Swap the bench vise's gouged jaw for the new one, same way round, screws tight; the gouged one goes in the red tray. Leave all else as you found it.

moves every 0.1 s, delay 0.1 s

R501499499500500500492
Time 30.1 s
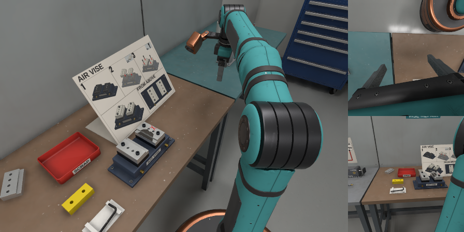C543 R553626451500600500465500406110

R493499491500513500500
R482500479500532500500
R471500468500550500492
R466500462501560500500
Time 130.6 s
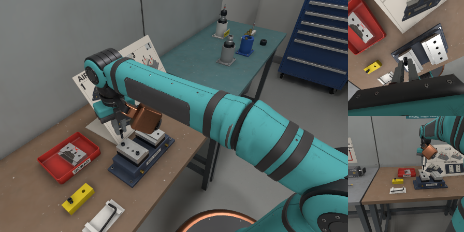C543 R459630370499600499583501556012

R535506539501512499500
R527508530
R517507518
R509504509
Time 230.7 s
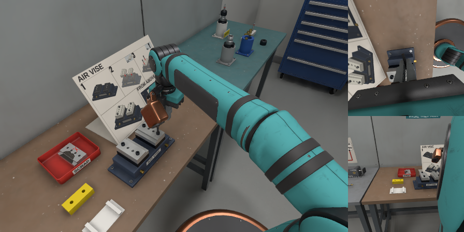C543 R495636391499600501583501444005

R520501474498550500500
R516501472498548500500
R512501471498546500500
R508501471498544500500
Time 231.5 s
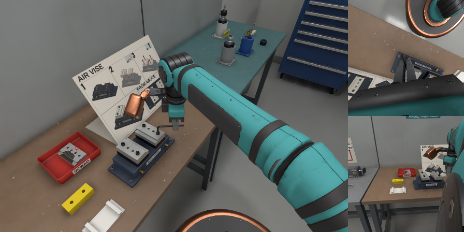C543 R502636379500600502502502400005

R496501478498526501500
R496501483497518501500
hold
hold
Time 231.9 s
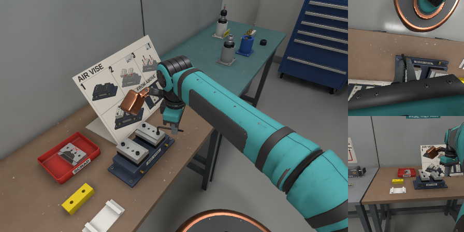C543 R502636374501600503472503404005

hold
hold
R500501499498492501500
R502501505498484501514
R502501507498484501511
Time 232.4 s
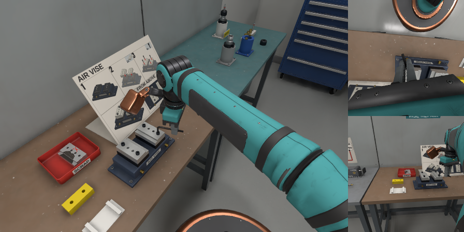C543 R502636374501600502472502404005

hold
hold
R501499501500499500500
R501500500507500501500
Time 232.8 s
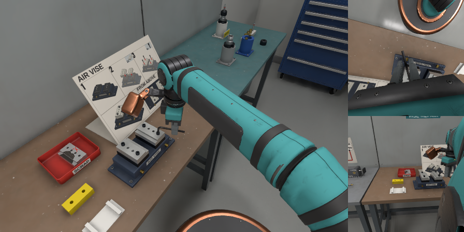C543 R502636375500600501486501401016

R501501501514501503500
R500501501523502504500
R499500502529502503500
R496499502533502501500
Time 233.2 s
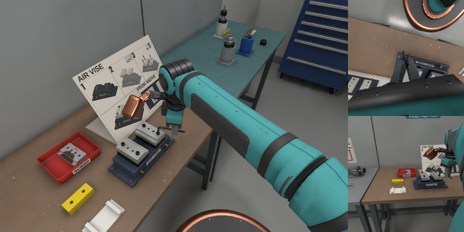C543 R502637376498599513485512402016

R495497502536502498500
R494496502537503496500
R493496502537503495500
R492496502536502496500
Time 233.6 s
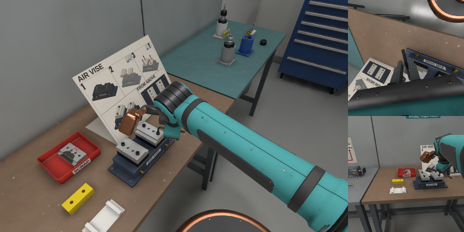C543 R501637377501587549483548414016

R492496502534502496500
R494496501530501497500
R494496501525501497484
R496497500517500498500
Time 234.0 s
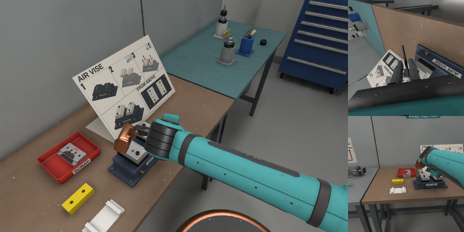C543 R498636377507562578484578440016

R497498500509500499500
hold
hold
hold
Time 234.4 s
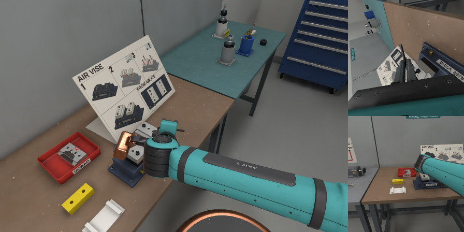C543 R498635377509549587486587452005

R499495501499500496500
R498491501497500491500
R499485502492500492500
R499482503487500496500
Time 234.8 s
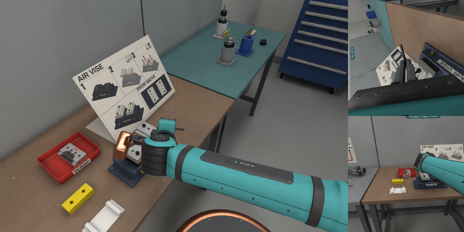C543 R497633377511550586491587451005

R499475499487501502500
R496471495492501504500
R496476494
R498486497499501502500
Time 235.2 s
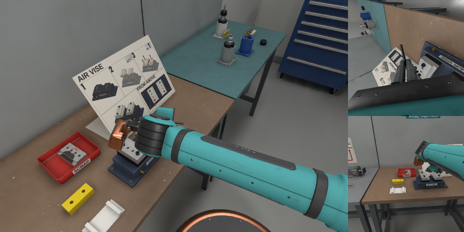C543 R497627377512560579490580441005

hold
hold
hold
R487498480497508516500
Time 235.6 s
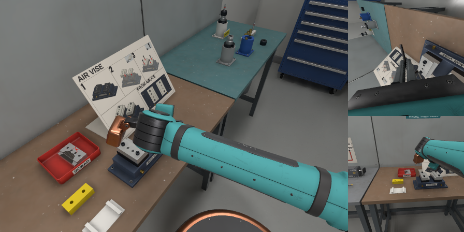C543 R496623376511561579488579440005

R473496460493516533500
R462495442488523545500
R458495436485526548500
R457498434482528547500
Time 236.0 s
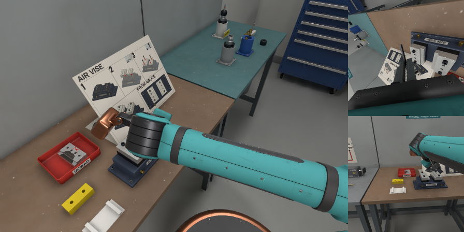C543 R490623367504567574459569440005

R457503434480530546500
R459516437477531544500
R461529440475532542500
R463540443473534540500
